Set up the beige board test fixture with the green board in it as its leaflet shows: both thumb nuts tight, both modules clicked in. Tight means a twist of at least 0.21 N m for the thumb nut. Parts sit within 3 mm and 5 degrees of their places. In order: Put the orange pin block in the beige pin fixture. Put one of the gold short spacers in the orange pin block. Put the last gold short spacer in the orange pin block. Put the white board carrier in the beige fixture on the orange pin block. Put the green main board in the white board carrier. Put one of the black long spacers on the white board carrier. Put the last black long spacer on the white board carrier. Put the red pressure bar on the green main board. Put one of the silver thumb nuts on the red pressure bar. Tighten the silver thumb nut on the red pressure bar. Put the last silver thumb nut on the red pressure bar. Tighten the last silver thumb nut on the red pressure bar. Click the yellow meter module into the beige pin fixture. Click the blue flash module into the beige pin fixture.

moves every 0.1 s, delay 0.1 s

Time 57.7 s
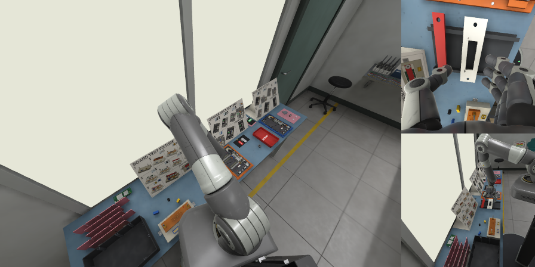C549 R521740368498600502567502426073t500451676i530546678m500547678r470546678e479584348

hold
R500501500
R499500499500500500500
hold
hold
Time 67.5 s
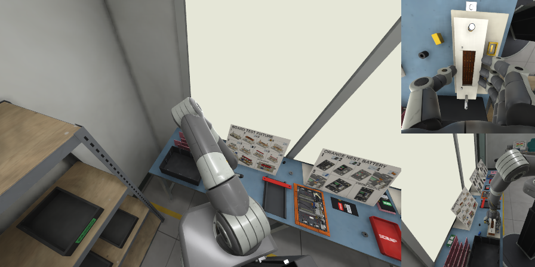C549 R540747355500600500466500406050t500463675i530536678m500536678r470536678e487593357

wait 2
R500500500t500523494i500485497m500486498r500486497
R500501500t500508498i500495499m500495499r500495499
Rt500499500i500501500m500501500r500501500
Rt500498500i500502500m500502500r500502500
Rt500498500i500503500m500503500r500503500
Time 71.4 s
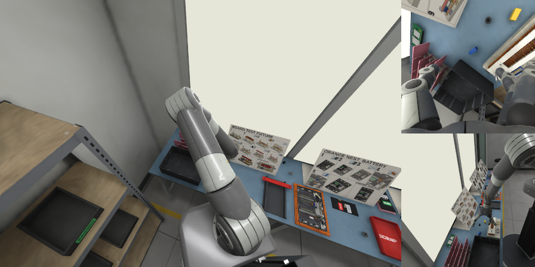C549 R528726385485595528522531408134t500421677i530623658m500577679r470619662e485578349

R479490543509475487500t500499499i500503497m500501499r500505496e471508485
R479494544508477486500i500503497r500504496
R480498546508480486500i500506494
R481502546508484489500i500503497
R482505546508490494500t500499500i500503497
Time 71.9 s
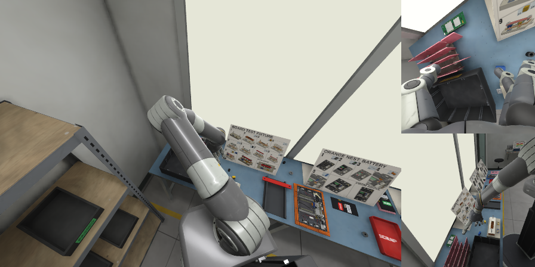C549 R516721410493592538568532435129t500422676i530619662m500574679r470624657e471583342

R487510547508496498500i500506495
R492515547507500501500
R499519547504500500500i500507493
R507522545500498495500i500503497
R513522540496495491500i500502498e513535517
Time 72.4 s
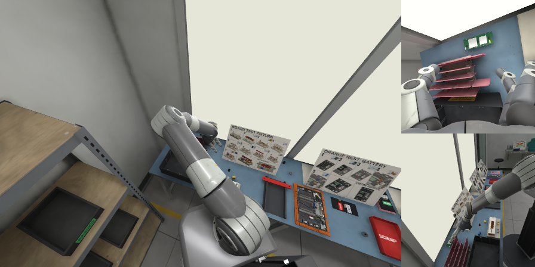C549 R510727436494588548577535446132t500421676i530623658m500576678r470625657e472596348

R516520533494493488500e504543510
R516520526492492486500i500504496e501549506
R516521521491492486500
R515522516492492488500
R510520510495494492500i500503497
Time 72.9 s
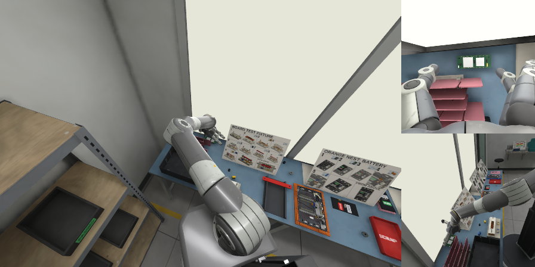C549 R518739454508593535589509455132t500421676i530622659m500576678r470625657e477620355

R505516505497497495500i500503497
R502508501
R500502500
Ri500503497
hold
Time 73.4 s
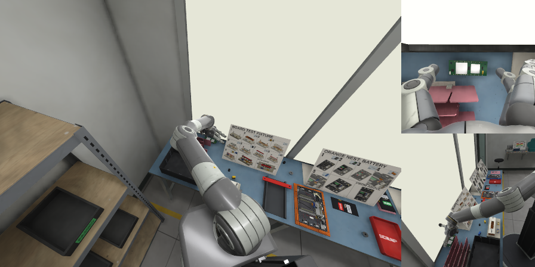C549 R521746456515594530592498461132t500421676i530621660m500576678r470625657e480630356

hold
R501511499i500503497
R501521498501499500500
R501522499i500503497
R500517499i500503497
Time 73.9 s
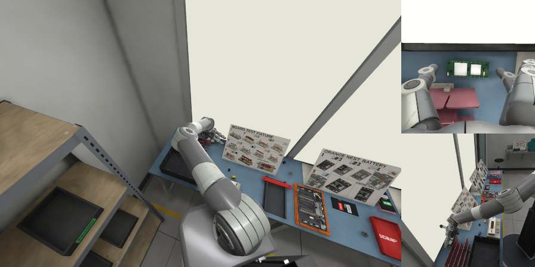C549 R521751456514594531592499461132t500421676i530619662m500576678r470625657e481633356

R500514499i500506494
R500513499i500507494e503512499
R501508500e502509499
Ri500505496
Ri500502498
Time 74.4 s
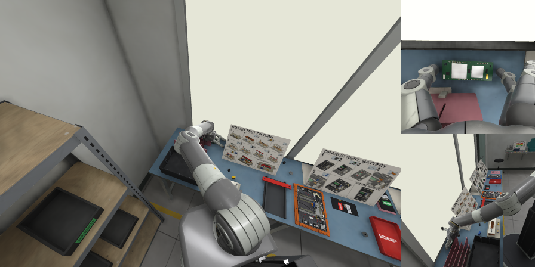C549 R521758456514594531592499461132t500421676i530623658m500576678r470625657e483639356

Ri500501499
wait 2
Rt500508500m500492500
R500501500t500512500m500488500
Rm500488500
Rt500507500m500495500
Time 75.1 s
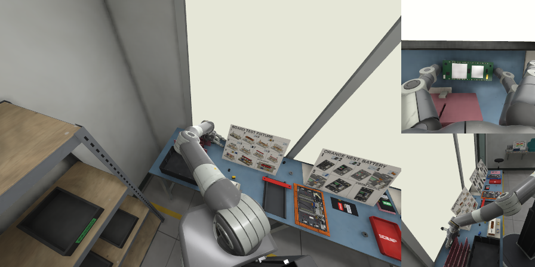C549 R521758456514594532592499461119t500427676i530624657m500569678r470625657e483639356

Rt500496501m500496501r500499501
Rt500501501i500496503m500488501r500495505
Rt500507502i500493506m500481501r500493506
Rt500511501i500493506r500493506
Rt500516501i500492506m500481500r500492506
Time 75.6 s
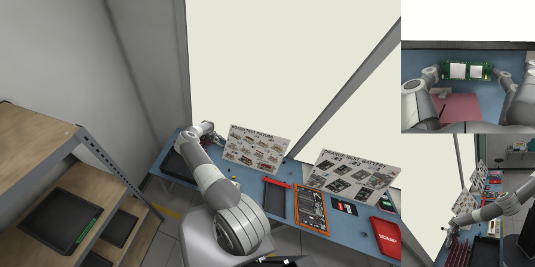C549 R521758456514594532592499461114t500427677i530621660m500563678r470621660e483639356

Ri500492506r500492506
Ri500492506r500492506
Rt500513501i500492505r500492505
R500499500i500492505m500480500r500492505
R499489500501500501500
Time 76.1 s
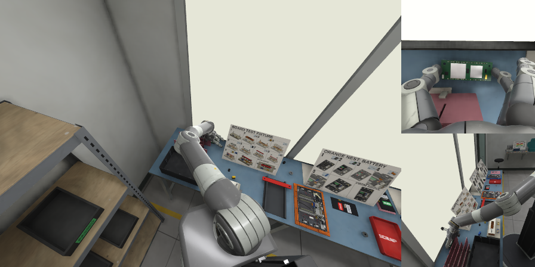C549 R521758456514594532592499461113t500428676i530609669m500564678r470609669e483639356

R497477499502499502500t500514501i500494503r500494504
R493465497503497504500
R491457494505496507500i500495502r500497501e491448500
R488453490506496509500i500495502r500500499
R487453485506495511500t500513501i500495502r500500499
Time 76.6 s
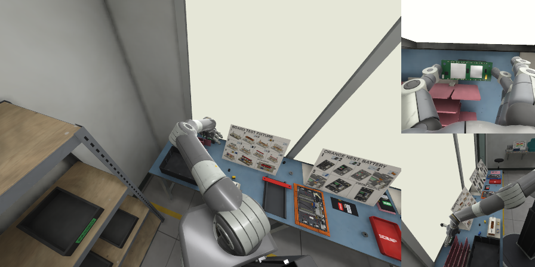C549 R518744455507592538593508465112t500428676i530600674m500564678r470600674e479622356

R487456479505495512500r500497501e504442494
R489460472503497512500r500494503e503450491
R491467464501499512500e503455489
R495474457499502512500
R500482452496507511500
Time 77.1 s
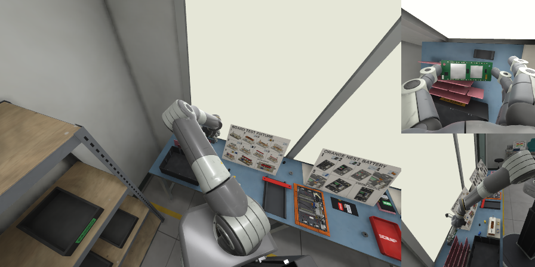C549 R511720441485588546591530472113t500428676i530595676m500564678r470596676e480591352

R505488450495511510500
R508494450494516509500
R510499450493520508500
R513502450494522506500e492488487
R516505450494523504500e489493488
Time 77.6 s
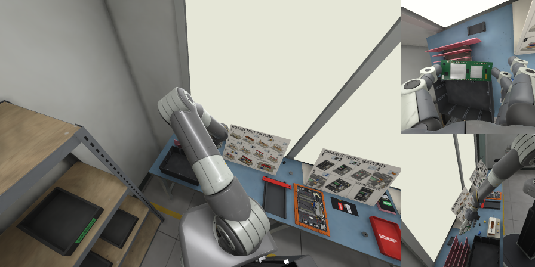C549 R513714414480588544574542448113t500428676i530595676m500564678r470595676e481575345

R517508451494523502500
R518510453494522499500
R519513454494519496500
R519516456493516494500
R520518457492512492500
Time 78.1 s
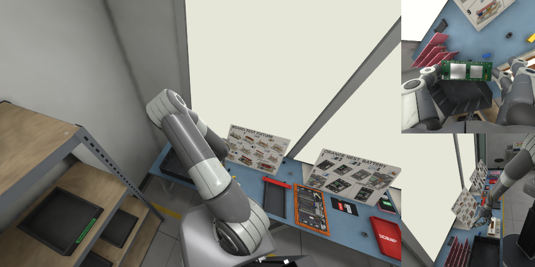C549 R524719386497592540545537419113t500428676i530595676m500564678r470595676e473574339

R521521458491509490500
R521523461490505488500
R520525463489503487500
R518527467489501488500
R515527473490499489500
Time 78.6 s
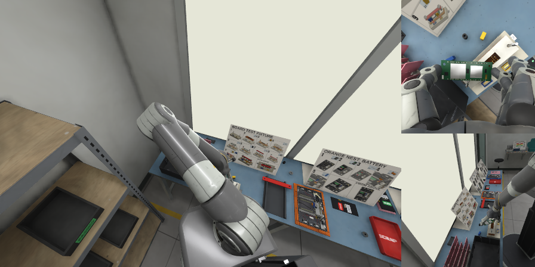C549 R536731363520595523536514408113t500428676i530595676m500564678r470595676e464586337

R511523482493499492500
R506517489496499495500
R503509495
R501503499499500500500
hold
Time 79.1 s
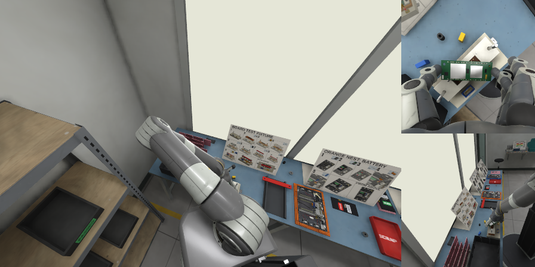C549 R541742354532594513539499408113t500428676i530595676m500564678r470595676e459599337

hold
hold
R500506499500500499500
R501512498
R501512499
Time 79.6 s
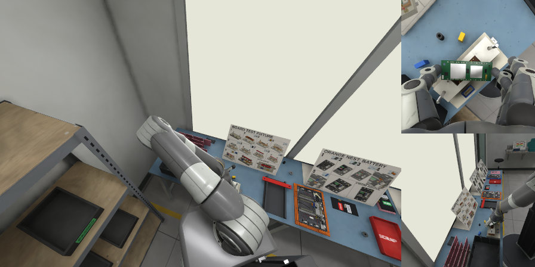C549 R541743354532594512539499408113t500428676i530595676m500564678r470595676e459600337

R500509499
R500504500
hold
R500500500
hold
hold
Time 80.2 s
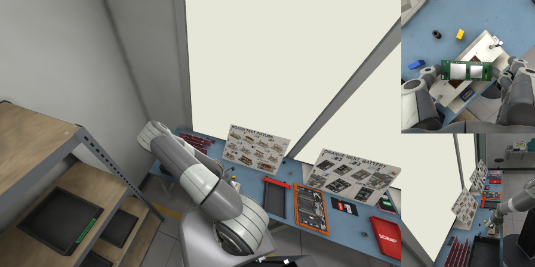C549 R542747353533594512539498408113t500428676i530595676m500564678r470595676e458605337

hold
Rt500507501m500490500
Rt500499500m500500501
Rt500498500m500501500
Rt500497500m500502500
Rt500496501m500503500
Rt500492501i500508496m500510500r500509496
Rt500493500i500517491m500511500r500517491
Rt500496499i500517490r500521487
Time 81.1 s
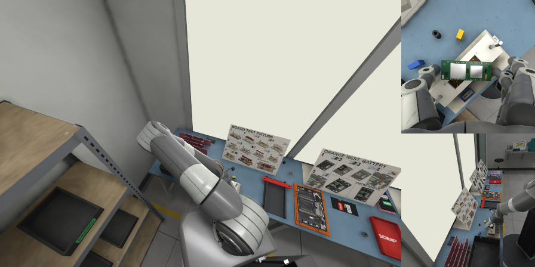C549 R542747353533594512539498408125t500422677i530596675m500570679r470597676e458605337

Rt500500499i500516489r500518487
Ri500514490
Rr500508493
Ri500506495m500501500r500505496
hold
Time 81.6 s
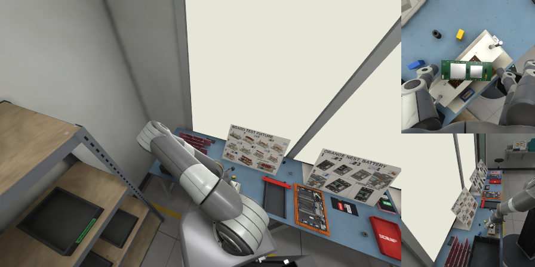C549 R542747353533594512539499408135t500419676i530622659m500577679r470621660e458605337

hold
Ri500504496
hold
R500497500
R500491500
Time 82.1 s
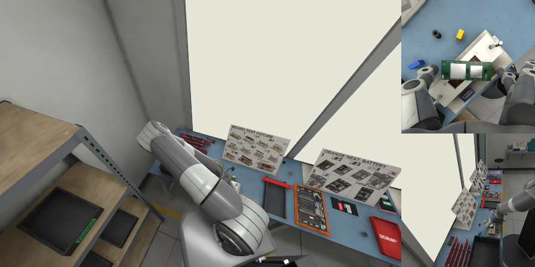C549 R542747353533594512539498408136t500419676i530622660m500578679r470625657e458605337

R501485500
R501481500
R500484500
hold
R500499500
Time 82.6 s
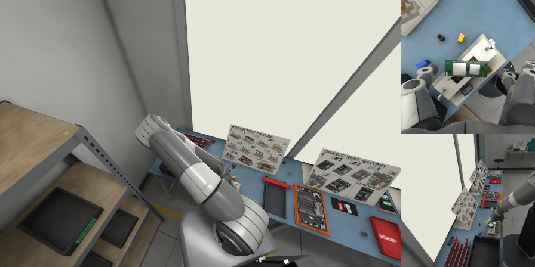C549 R541739354532594512539499408136t500419676i530622659m500578679r470624657e459596337

R500500500
hold
R501499500501502501500t500509500i500503497m500493499
R501499500502507503500t500503501m500499500
R501499500504512505500t500505501i500501499m500494501r500498501
R501498501505517507500t500504500i500503497m500495500r500500499e523485516
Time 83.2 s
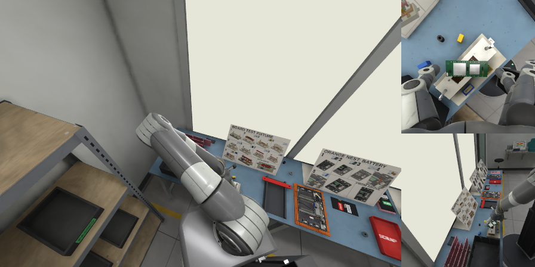C549 R542739353531594512534501406127t500424676i530621660m500574678r470624657e461595338

R500497501506522508500t500509499m500489499r500501499
R501497500505525509500t500509499m500490499
R501496500505526510500t500508500m500489500
R501496501504527509500t500506500m500488500
R501496501503527509500t500506500m500488500e553473518
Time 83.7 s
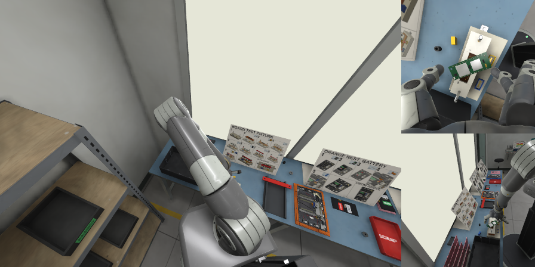C549 R542737354521597511490513401106t500433676i530620661m500562678r470625657e477585347

R500495501502527509500t500507500m500488499e557473515
R501494501501527509500t500508500m500488493
R501493501500527508500t500509500m500488488
R500493501499527508500t500509500m500488484
R500493501499527508500t500509499m500496492
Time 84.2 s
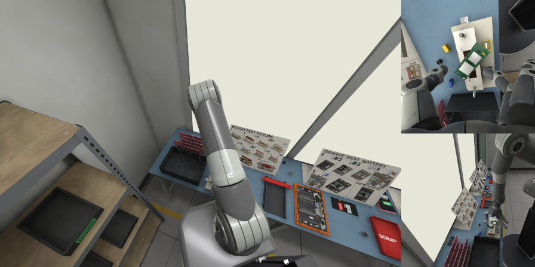C549 R542735354511599507439512421075t500443676i530620661m500541671r470625657e506571354

R501495501498525507500t500511492m500497494
R501499501497523506500t500512488
R500505501498518504500t500512484
R500511500498511503500t500508495m500497499r500499501
R499511500499505502500t500498500m500501500r500500499
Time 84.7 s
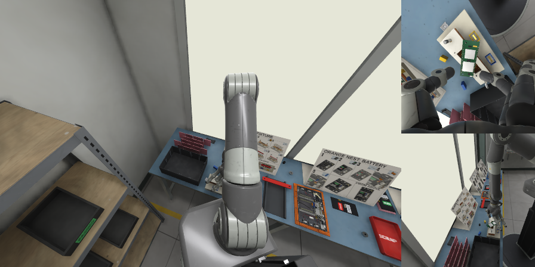C549 R541734354501600501410502457051t500460665i530620661m500534660r470625657e531566354

Rt500500498m500501501r500500499
R500500499500500500500t500501495m500501500r500501499
Rt500501501i500503497m500495499r500499501
R500500500t500499502i500504496m500500499r500501500
Rt500500499m500499500
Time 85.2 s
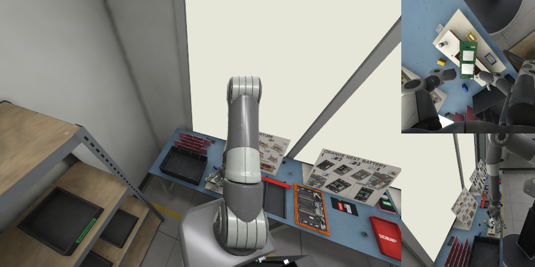C549 R541736354500600500408500461047t500463659i530620661m500533660r470624657e534568355

Rt500501497m500502501
Rt500501497r500499501
hold
R500505500m500501500
R500514500
R500519501
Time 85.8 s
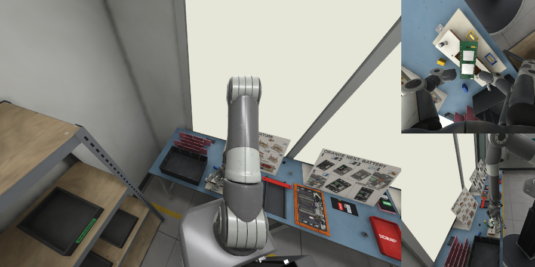C549 R541737354500600500408500461047t500464658i530620661m500533660r470625657e534569356

R500518501
R500515500
R500513499
R499510499
hold
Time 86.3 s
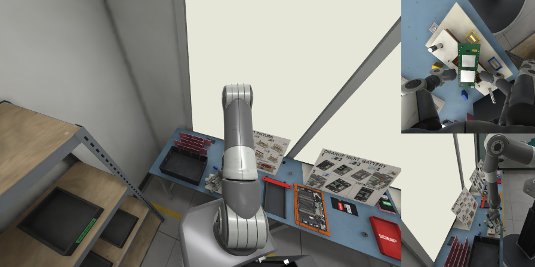C549 R541747354500600500408500461047t500464658i530620661m500534660r470625657e531579361

hold
hold
hold
hold
R501502501
R501503501
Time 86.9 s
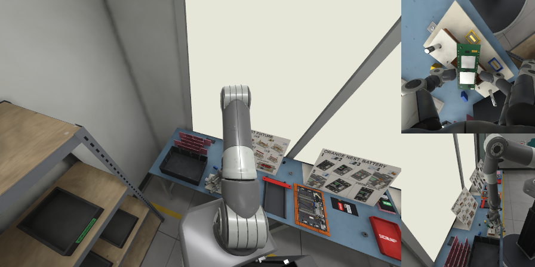C549 R541748354500600500408500461047t500464658i530620661m500534660r470625657e530580361

R500504500
R500503500
hold
R500501500
hold
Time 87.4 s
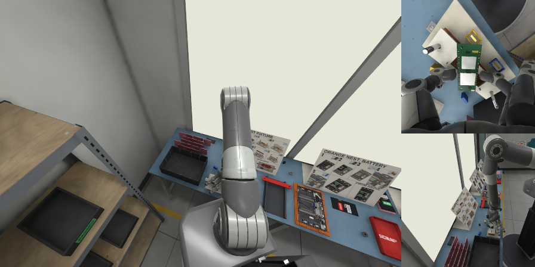C549 R541749355500600500408500461047t500464658i530620661m500534660r470625657e530582362

hold
hold
Rt500504500m500495500
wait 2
Rt500506500m500496500
Rm500496500
Rt500499500m500500501
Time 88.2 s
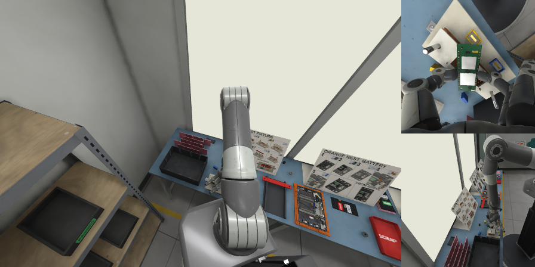C549 R541749355500600500408500461038t500468658i530620661m500529660r470625657e530582362

Rt500501499i500504497m500497499r500499501
R500500500t500502499i500499500m500495498r500495505
R500499500t500503499i500496503r500491507
R500497500t500504499i500492506r500492507
R500495500i500492506m500495499r500492506
R500494500500498500500i500492505m500495498r500492506
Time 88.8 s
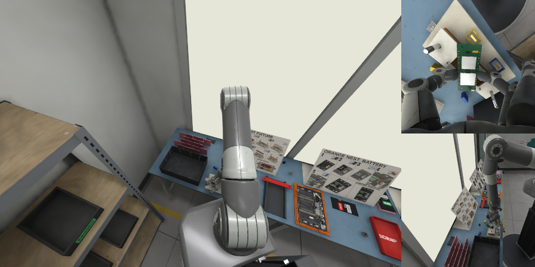C549 R541749355500600500408500461038t500468658i530616664m500529660r470617663e530581362

R500493500500495500500i500492505m500494498
R500495500500489500500i500492505r500495503
R499498500500481500500i500492505
R498500500500474500500r500497502
R498500501500470500500r500496502
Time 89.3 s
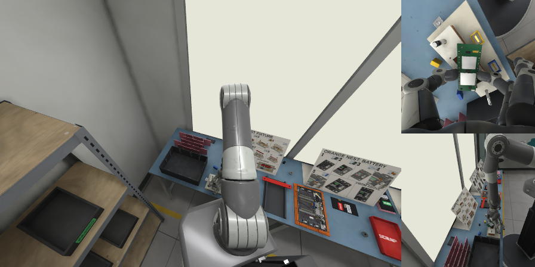C549 R541746355500600500416500445038t500468658i530604672m500529660r470607670e529579361

R499500501500469500500
R498500500500471500500e484503500
R499500500500477499500i500499500r500497501
R499500500500484500500
R499500500500490500500
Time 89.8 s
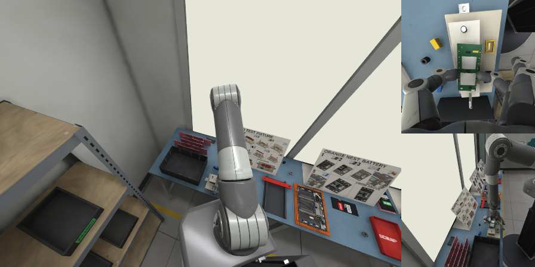C549 R540746355500600500457500410038t500468658i530600674m500529660r470603672e520580361

hold
hold
hold
hold
hold
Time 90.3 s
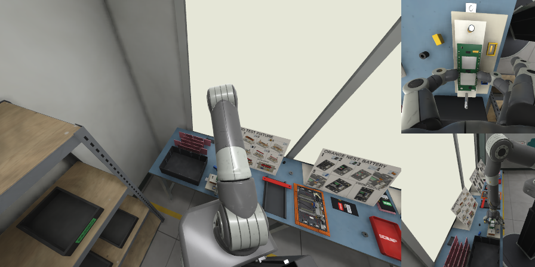C549 R540746355500600500466500406038t500468658i530600674m500529660r470601673e519580361

R500502500
R499503500
R499502501
R500501501500499500500
R500500500
hold
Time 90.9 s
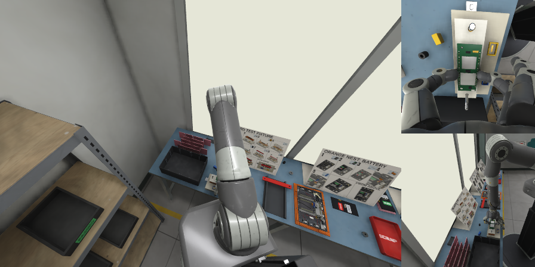C549 R540747355500600500466500406038t500468658i530600674m500529660r470601673e518581361

hold
R500501499
R500502499500501500500
R500502500
R500502500
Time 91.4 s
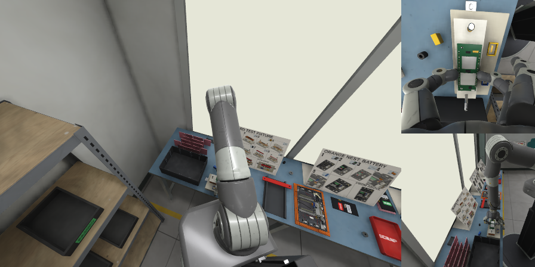C549 R540747355500600500465500406038t500468658i530600674m500529660r470601673e518582362

R500502499
R500502499
R500502500
R500502500
hold
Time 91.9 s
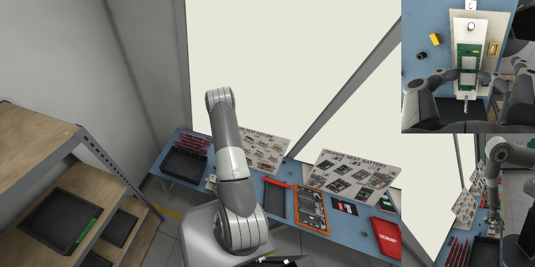C549 R540749355500600500465500406038t500468658i530600674m500529660r470601673e517583362

hold
R500500500
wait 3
Rt500502499m500495498r500499500
Rt500501500m500498500r500499500
Rt500499500m500501500r500501500
Rt500498500m500502500r500501500
Rt500496500m500504500
Rt500495500m500505500
hold
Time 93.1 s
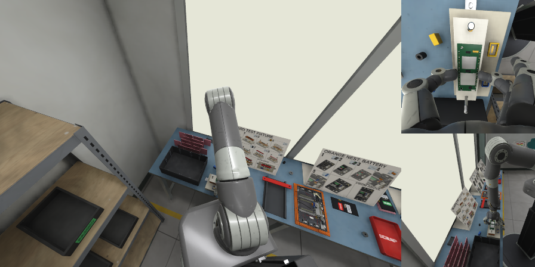C549 R540749355500600500465500406042t500466658i530600674m500531660r470601673e517584362

Rt500498500m500503500
Ri500502499m500502500r500501499
Ri500513493m500501500r500512493
Ri500514492m500499500r500513492
Rm500499500
Ri500506495r500507495
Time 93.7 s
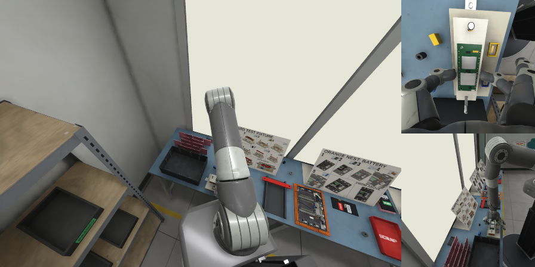C549 R540749355500600500465500406048t500463658i530611668m500535660r470610668e517584362

hold
hold
Ri500502499
Re487504500
Re475507499
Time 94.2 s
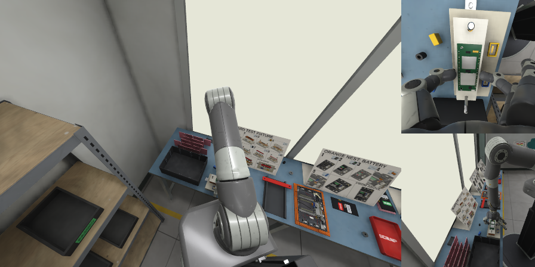C549 R540749355500600500465500406048t500463658i530617663m500534660r470617663e517584362

Ri500503498r500504497e472509498
Ri500505496r500506496e468511496
Ri500504496r500505496e467512495
Ri500504497r500503497e466514494
Ri500504496r500502498e465516493
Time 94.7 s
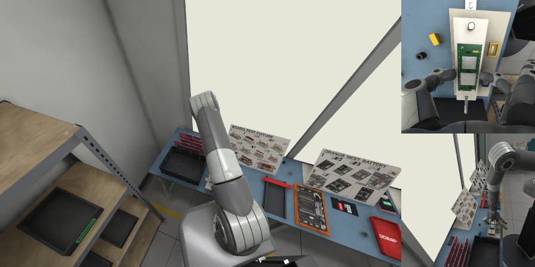C549 R540749355500600500465500406048t500463658i530621660m500534660r470622659e501588361

Ri500504496e466518492
Ri500502498e467519491
Rr500501499e466522489
Re466525487
Re468525486
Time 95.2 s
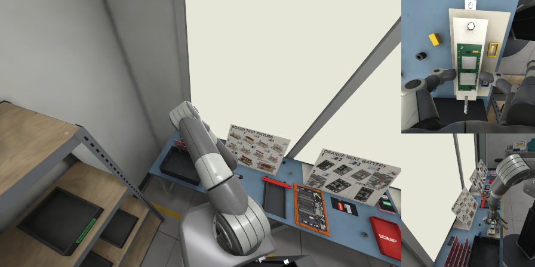C549 R540749355500600499465499406048t500463658i530624657m500534660r470624657e483599356

Re469528484
Re471530483
Re472531482
Re476529482
hold
